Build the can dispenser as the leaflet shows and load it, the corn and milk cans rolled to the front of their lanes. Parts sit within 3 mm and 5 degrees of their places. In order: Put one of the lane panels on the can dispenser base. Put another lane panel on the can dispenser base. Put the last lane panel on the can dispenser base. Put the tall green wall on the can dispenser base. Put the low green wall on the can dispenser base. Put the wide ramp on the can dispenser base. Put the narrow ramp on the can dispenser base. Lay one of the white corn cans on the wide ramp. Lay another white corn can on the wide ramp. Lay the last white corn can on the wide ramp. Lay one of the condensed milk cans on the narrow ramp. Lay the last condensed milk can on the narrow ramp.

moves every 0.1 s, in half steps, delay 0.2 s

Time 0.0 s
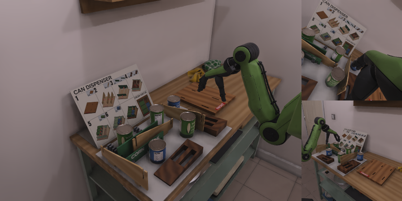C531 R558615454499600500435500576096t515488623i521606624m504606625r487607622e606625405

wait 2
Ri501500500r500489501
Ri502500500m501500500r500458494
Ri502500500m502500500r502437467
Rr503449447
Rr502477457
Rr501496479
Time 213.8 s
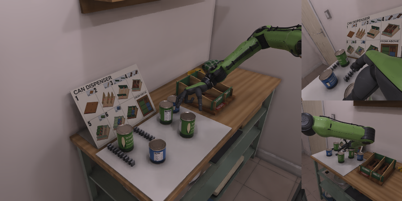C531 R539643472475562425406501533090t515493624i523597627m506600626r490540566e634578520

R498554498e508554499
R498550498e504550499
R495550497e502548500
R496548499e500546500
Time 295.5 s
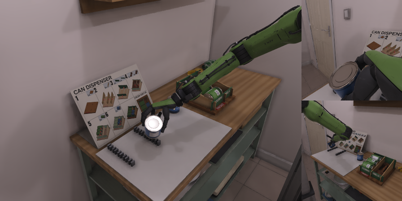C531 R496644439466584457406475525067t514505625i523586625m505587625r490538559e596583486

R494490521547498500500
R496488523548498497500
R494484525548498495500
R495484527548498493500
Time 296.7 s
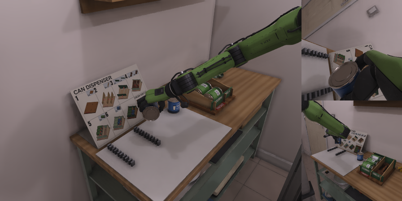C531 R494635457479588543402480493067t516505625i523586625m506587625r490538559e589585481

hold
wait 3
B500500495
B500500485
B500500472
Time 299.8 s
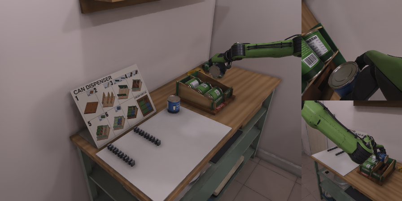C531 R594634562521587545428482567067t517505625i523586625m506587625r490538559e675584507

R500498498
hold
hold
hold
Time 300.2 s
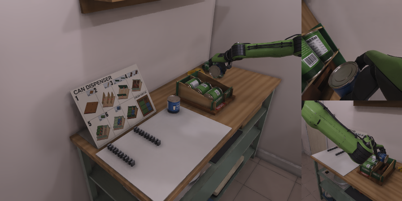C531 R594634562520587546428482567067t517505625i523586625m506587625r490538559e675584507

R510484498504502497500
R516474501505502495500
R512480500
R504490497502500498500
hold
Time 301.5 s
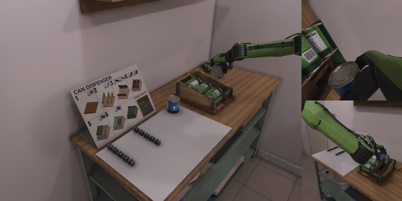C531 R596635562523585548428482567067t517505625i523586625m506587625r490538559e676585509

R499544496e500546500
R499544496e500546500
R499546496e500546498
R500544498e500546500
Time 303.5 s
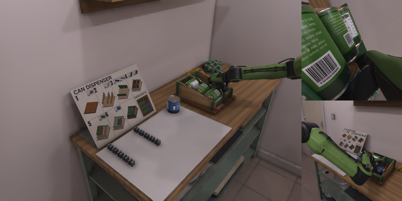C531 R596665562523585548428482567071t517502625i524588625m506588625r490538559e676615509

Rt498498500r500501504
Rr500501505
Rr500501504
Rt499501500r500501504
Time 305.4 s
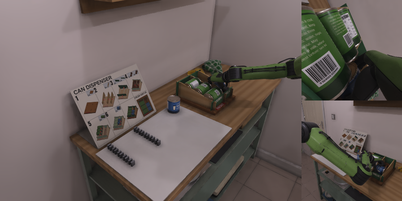C531 R596663562523585548428482567078t515500624i524593625m506593625r490540566e676612509

R500444500t501500500e501448504
R500450502e500452502
R500454502e500454500
R500458500e500458500
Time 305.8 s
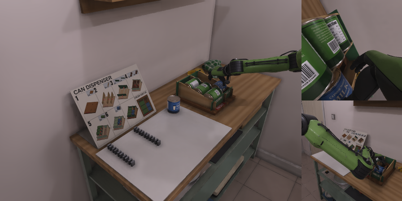C531 R596651562523584548428481567078t515501624i524593625m506593625r490540566e676601509

R500468500e499464496
R500484500
hold
hold
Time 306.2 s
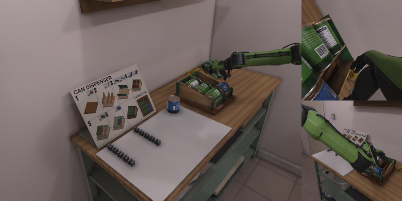C531 R596644562523585548428482567078t515500624i524593625m506593625r490540566e676594509

R478494492496504513500t500493500i500507500m501507500
R454488482491506528500
R434486473487508541500
R428486470482508548500m500502500
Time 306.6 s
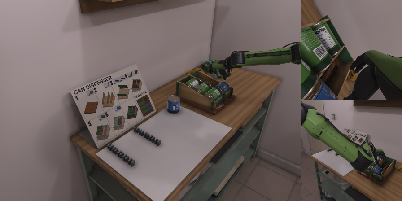C531 R593643561518587546430479568086t515497625i524597626m506597625r490540566e675596508

R427490466479510551500
R432492463477510551500
R433494465474508549500
R431494468474508549500
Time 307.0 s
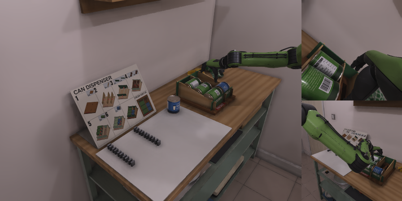C531 R577641554489594533445467577092t515493624i524600625m507600625r490540566e670602505

R431498468472508548500
R435500465470508546500
R437502467468508546500
R439504468467508544500
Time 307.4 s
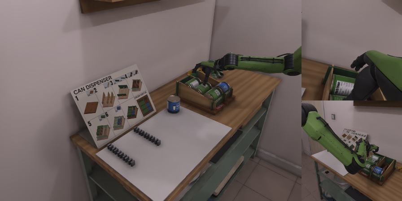C531 R562640547457589516462467586092t515493624i524600625m506600625r490540566e664608499

R439506468465508543500
R439506468465508543500
R441502464463508541500
R445498463464508539500
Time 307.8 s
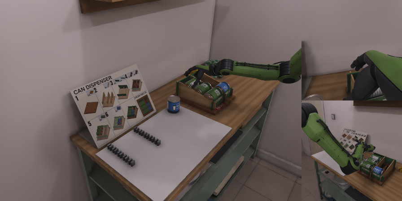C531 R550641540434575501476477594092t515493624i524600625m506600625r490540566e659613494

R456496469469506532500
R469498477478504524500
R483498487488502512500
hold
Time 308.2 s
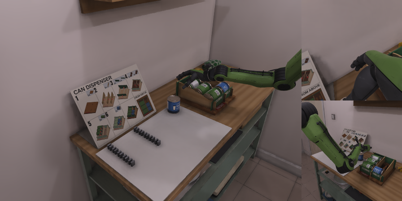C531 R537640532414550488486499599092t515493624i524600625m506600625r490540566e651618486

hold
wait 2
B500500501
B500500508
B500500518
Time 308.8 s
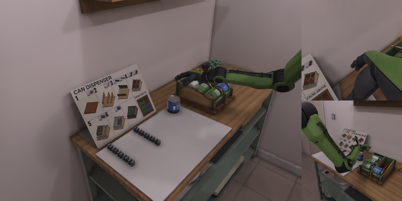C531 R536640531413547487486501599092t515493624i524600625m506600625r490540566e650619486

R500500500 B500500521
B500500513
hold
hold
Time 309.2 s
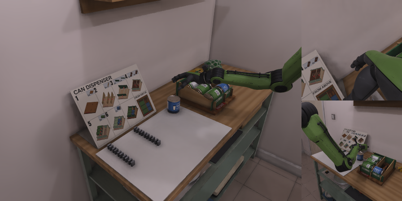C531 R530640525413547483482501598092t515493624i524600625m506600625r490540566e646619485

hold
hold
hold
R494500501
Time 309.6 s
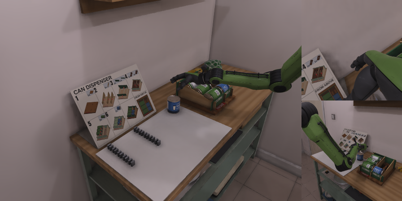C531 R530640525413547483481501598092t515493624i524600625m506600625r490540566e646619485

R492500501
R494500501
hold
hold
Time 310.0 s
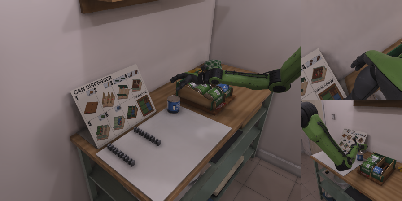C531 R529640526413547483482501598092t515493624i524600625m506600625r490540566e645619485

hold
R500502500
R500512500e500514500
R500528500e500530500
R500542500e500540500
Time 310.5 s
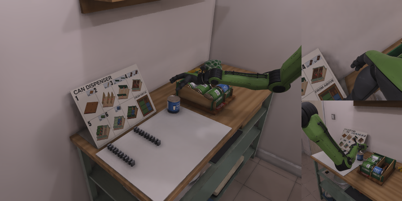C531 R529641526413547483482501598092t515493624i524600625m506600625r490540566e645619485

R500550500e497542496
R500550498e497542496
R500544498e498542498
R500538500e500542500
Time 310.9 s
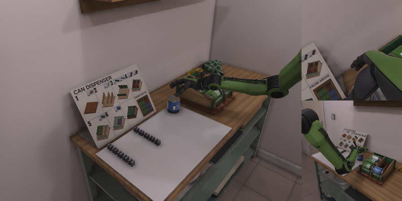C531 R529651526413547483481501598092t515493624i524600625m506600625r490540566e644628484

R500538500e500542502
R500542500e500542500
R500544500e500542500
R500542500e500542500
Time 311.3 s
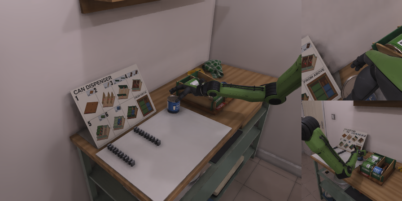C531 R529660526413547483481501598092t515493624i524600625m506600625r490540566e644638484

R500540500e500542500
R500538500e500542500
R500530498e501540504
R500516498e501526504
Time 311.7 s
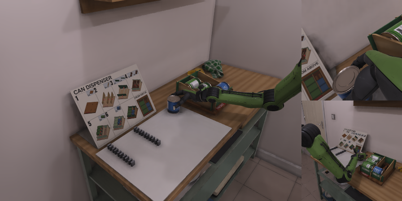C531 R529669526413547483482501598092t515493624i524600625m506600625r490540566e644647485

R500504500
hold
hold
hold
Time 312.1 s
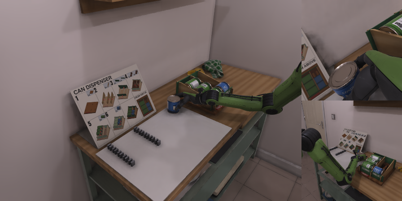C531 R529671526413547483482501598092t515493624i524600625m506600625r490540566e645650485

Rt500505500i500495500m500495500
Rt500512500i500488500m500488500
Ri500489500m500488500
Rt500510500i500490500m500489500
Rt500504500i500499500m500499500r500500499
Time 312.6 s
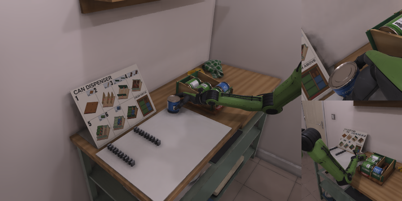C531 R529671526413547483482501598072t515503625i524590626m506590625r490540566e645650485

Rt501522500i499491501m500491499r500500497
Rt502539495i499483500m499483497
Rt503545492i499479499m499479496r500500497
Rt503544490i499476497m499477495r500500497
Rt503544490
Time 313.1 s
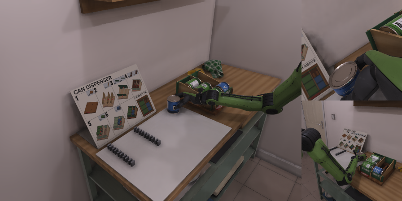C531 R529671526413547483482501598068t515506625i524588626m506589625r490540563e645650485

Rr500500497
Rr500501497
hold
Rr500501497
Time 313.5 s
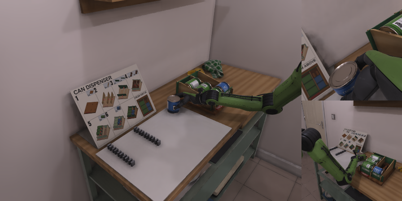C531 R528671526413547483482501598067t516507625i524588626m506589625r490540559e644650485

hold
hold
Rr500496502
hold
hold
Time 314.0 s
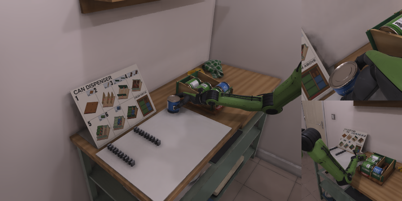C531 R528671526413547483482501598067t516507625i524588626m506589625r490541557e645650485

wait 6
R500496500
R500484500e500486500
R500466500e500468500
R500448498e500456502
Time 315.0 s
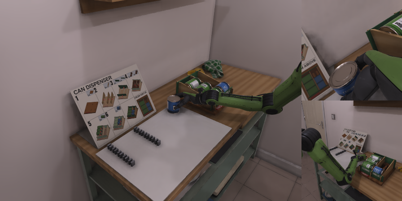C531 R529671526413547483482501598067t515506625i524588626m506589625r490537559e645650485

R502438498e503454504
R502440500e503454504
R500448500e500454502
R500452500e500456500
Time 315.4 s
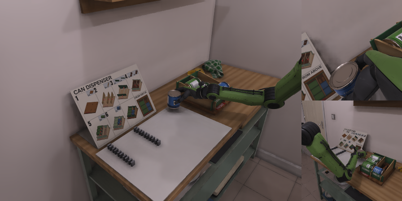C531 R529660525413547484482501598067t514506625i524588626m506589625r490537559e645642485

R500452498e500456500
R502454498e500456500
R502466500e500458498
R502482500e500474498
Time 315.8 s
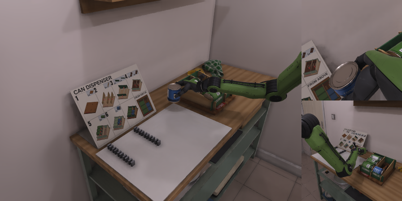C531 R528649525413547484482501598067t514506625i524588626m506589625r490537559e645629485

hold
hold
hold
hold
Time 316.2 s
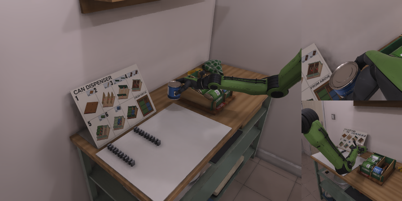C531 R529648526413547483482501598067t514506625i524588626m506589625r490537559e645626485

R510486510509498494500
R520478523518498487500
R532472533527496481500
R539470538532496476500
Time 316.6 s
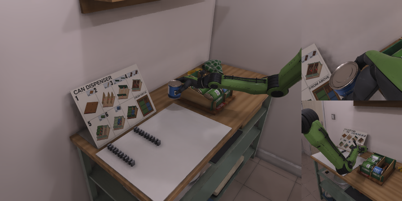C531 R530646527415550485481497598067t514506625i524588626m506589625r490537559e645626486

R540464540534496474500
R538462540534496474500
R537462538534496474500
R539458538534496472500
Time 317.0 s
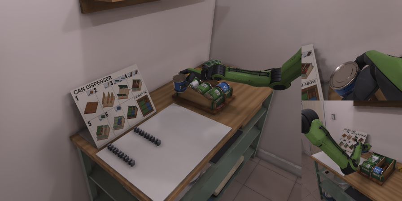C531 R539639537427569498475476594067t514506625i524588626m506589625r490537559e652619496

R541456535534496472500
R545458535532498472500
R545466537531500470500
R546476539529500468500
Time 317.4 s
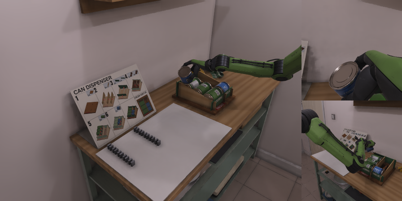C531 R548631546443581515466460585067t514506625i524588626m506589625r490537559e657610504

R550488540527500467500
R552494541526500465500
R554500543524500463500
R556504543524500463500
